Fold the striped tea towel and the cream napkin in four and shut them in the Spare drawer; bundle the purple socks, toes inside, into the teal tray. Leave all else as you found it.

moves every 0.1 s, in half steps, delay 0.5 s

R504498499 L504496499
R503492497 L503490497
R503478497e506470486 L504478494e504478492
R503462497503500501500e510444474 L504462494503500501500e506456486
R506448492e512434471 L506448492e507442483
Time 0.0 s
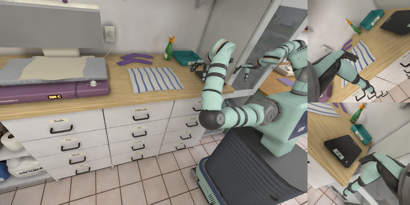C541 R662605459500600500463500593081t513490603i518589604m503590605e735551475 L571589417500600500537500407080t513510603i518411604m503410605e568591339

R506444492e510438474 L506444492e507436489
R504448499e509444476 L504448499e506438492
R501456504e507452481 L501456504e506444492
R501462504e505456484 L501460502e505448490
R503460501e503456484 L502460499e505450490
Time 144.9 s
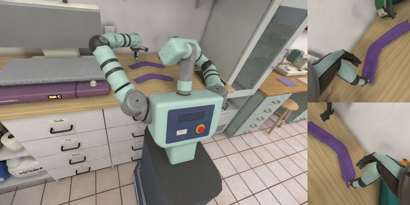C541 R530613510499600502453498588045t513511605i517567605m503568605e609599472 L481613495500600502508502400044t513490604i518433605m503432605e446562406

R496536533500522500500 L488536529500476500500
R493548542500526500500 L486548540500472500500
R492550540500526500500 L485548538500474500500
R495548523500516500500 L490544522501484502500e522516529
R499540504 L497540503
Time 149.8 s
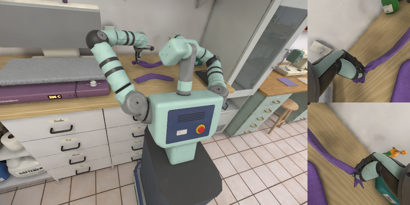C541 R536610494500600501471499596001t513533604i517547605m504545605e615589470 L486610479500600501528501404002t513471605i518456605m504456605e444555398

R511538463 L512538465
R509538468 L509538470
R508534472e499522504 L509534474
R506526479 L506528479
R504518486 L503518484
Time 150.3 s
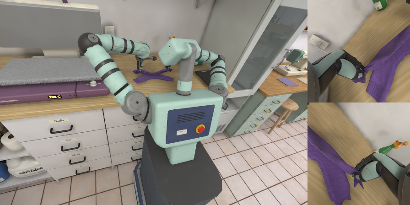C541 R540620478500600500471500596001t513532604i518547605m503545605e620589468 L490620464500600500529500404002t513471605i518456606m504456605e440558394

hold
R501498496
Rt500503499i500498500
hold
hold
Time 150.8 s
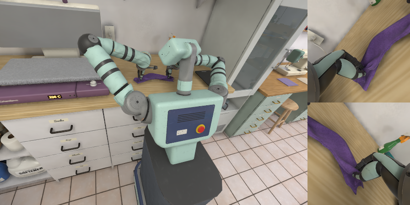C541 R542630471500600500472500596001t513533604i518547605m503545605e621592469 L492630457500600500529500404002t513471605i518456606m504456605e440559396

hold
Rt500499500i500502500m500503500 Lt499501499i500497500m500496500
Rt500490501i500510501m500512501 Lt499509500i500488501m499487501
Rt500483500i500516500m500518500 Lt500514500i500484500m500485500
Rt500484500i500515500m500516500 Lt500513500i500483499m500486500
Lm500489500
hold
L501496497
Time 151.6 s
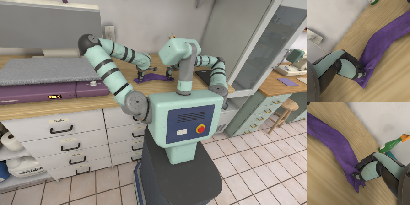C541 R542630471500600500471500596003t513532604i518548605m503546605e621592469 L492630456500600500529500404004t513471605i518455606m504454605e440559396

Rm500501500 Lt500501500
hold
hold
hold
hold
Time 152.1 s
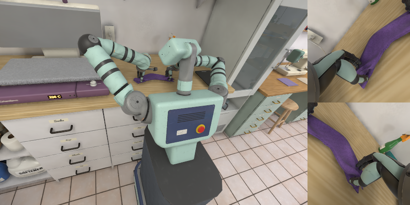C541 R542630471500600500471500596037t513515604i518565606m503564605e621592469 L492630456500600499529500404037t513485605i518436605m503435606e440559396

hold
R499496498
L501496497
R501496497
R501494497
L499494498
R501492497 L499492498
R501490497 L501490497
R499486498 L502484499
R499482498 L502480499
R501486497 L501486497
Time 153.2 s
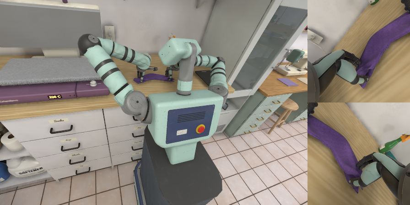C541 R542630471500600500471500596038t513514604i518565606m503565605e621592469 L492630456500600499529499404038t513486605i518436605m503435606e440559396

R501492497
hold
hold
L499496498
R501486496e502480493 L501486496502500499500
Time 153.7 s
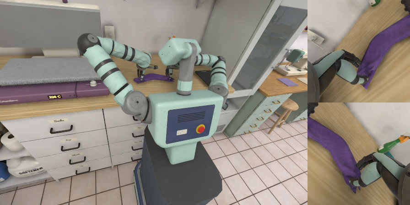C541 R542627471500600500471500596038t513514604i518565606m503565605e621590469 L493627456500600500528500404038t513486605i518436605m503435606e440558395

R502470493503502501500e507448481 L501470496e496488499
R502454493e509428474 L502454493503500501500e497476499
R502444493e508426472 L502446493e499468496
R501442497e506430473 L501444496e500466494
R500450500e503440478 L500448500e501466496
R500456500e502448480 L500456500e503466497
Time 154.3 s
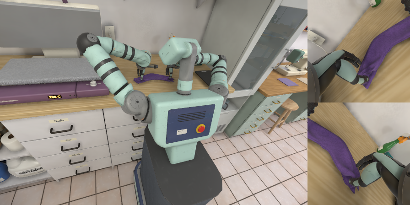C541 R542624471500600500472500596038t513514604i518565606m503565605e622583466 L492624456500600500528500404038t513486605i518436605m503435606e440556394

R500460500e503452482 L500460500e503466497
R502462499e501456485 L502462499e501470497
R501462497e501458485 L502462499e502472499
R500462500e500458485 L500464500e500474500
R500466500e498458488 L500468500e500476500
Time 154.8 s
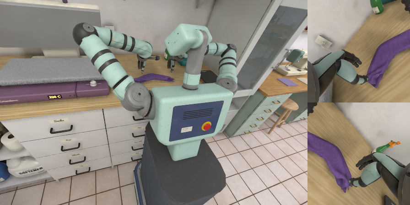C541 R542609470500600501472499596038t513514604i518565606m503565605e623564459 L493610456500600501529501404038t513486605i518436605m503435606e440546391

R500478500498500501500e499466490 L498478501499500498500e499482504
R500494500e497484497 L500492500e496500506
R500500500 L500500500500500500500
hold
hold
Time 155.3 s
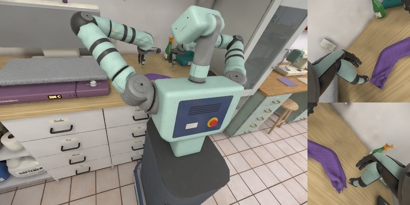C541 R542600471500600501472499596038t513514604i518565606m503565605e624551455 L493600456500600501528501404038t513486605i518436605m503435606e441537390

hold
hold
B492501500
B478504500
B464506499
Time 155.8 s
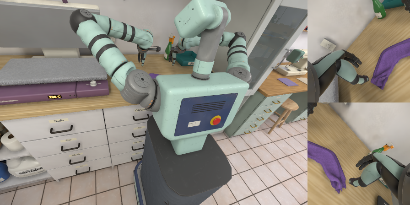C541 R542600471500600499472500596038t513514604i518565606m503565605e624549454 L492600457500600500528500404038t513486605i518436605m503435606e440537391

B453507499
R501490485502500499500 B446508500
B445508500
B450508499
B459507499
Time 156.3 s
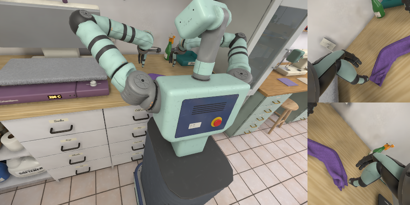C541 R543600464500600499472501596038t513514604i518565606m503565605e625548445 L494600449500600499528499404038t513486605i518436605m503435606e441537382

B471504500
B486502500
hold
hold
hold
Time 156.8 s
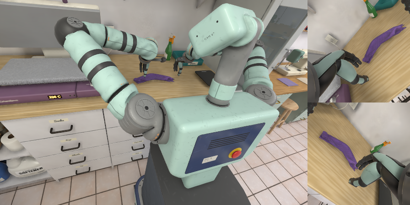C541 R548599434500600500473500596038t513514604i518565606m503565605e629549418 L498599419500600501528500404038t513486605i518436605m503435606e445537355

hold
hold
hold
hold
hold
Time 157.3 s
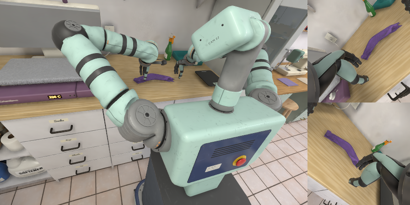C541 R548600433500600499473501596038t513514604i518565606m503565605e629549414 L498600418500600500528500404038t513486605i518436605m503435606e446537352

hold
R497506518504500501500 L499506517504502501500
R495516537509498503500 L498516539509506501500
R494526559512496505500 L494526559513508502500
R490532573514496504500 L492532574518510503500
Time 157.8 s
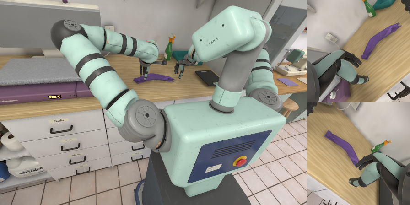C541 R548600431500600500473500596038t513514604i518565606m503565605e630549414 L498600417500600500528500404038t513486605i518436605m503435606e446537352

R489536577516496505500 L492534578520510504500
R489536577517496507500 L491534576520510504500
R489534577516496505500 L491534576520510502500
R488534575516496505500 L493534576520512502500
R490534575519496507500 L491534576520512504500e517550534
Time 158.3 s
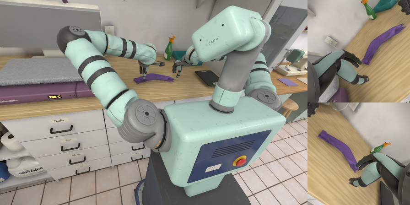C541 R546605444498600507471492595038t513514604i518565606m503565605e629556417 L497605430499600509523509403038t513486605i518436605m503435606e446544358

R490534575519496507500 L490534575520510504500
R491530564514496506500 L493528563518508503500
R494524548512498505500 L494524548515506501500
R497528524514500506500e492528502 L497530524515504501500
R501538502516500505500 L499536503517502501500
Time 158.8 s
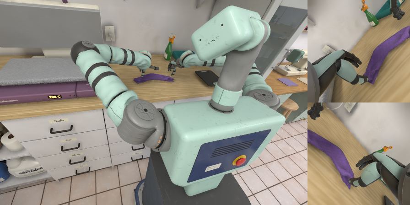C541 R542616466492597521468478592038t513514604i518565606m503565605e626569419 L494616452497597525512525404038t513486605i518436605m503435606e449557366

R500534494511500503500 L501534496513500500500
R500524494505500503500 L501526496
R502514487 L500514500502502499500
R503504476 L498502507502504499500
R504498465t500498500 L495498512503506501500
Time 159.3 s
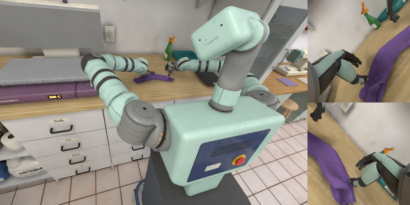C541 R541625478488594533468465588038t513514604i518565606m503565605e624578420 L493625464497592538507538408038t513486605i518436605m503435606e450569370

R504498459502500499500 L496498514503506501500
R506498454503500501500t500497500 L501498516504506501500e511502507
R506498448503500501500 L508498518504508501500
R506498441505500503500 L517498520504508499500t500501500
R508498439507500502500t500497501e511510496 L524498522504508499500
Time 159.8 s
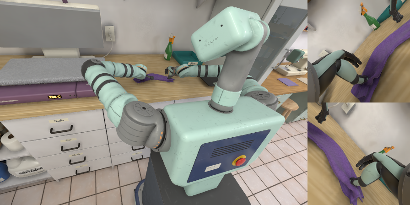C541 R541629473487593535468462587036t513516604i518565606m503565605e626581420 L492629465498591541505541409037t513486605i518436605m503435606e450573371

R507496437509500503500e510510497 L530496520506510500500
R507498437511500503500 L537496517506510500500
R506498435511500503500t500497500 L545498515504510499500
R506498435512500505500 L552498511504508499500t501502500
R508498439514500506500 L556496505506508500500
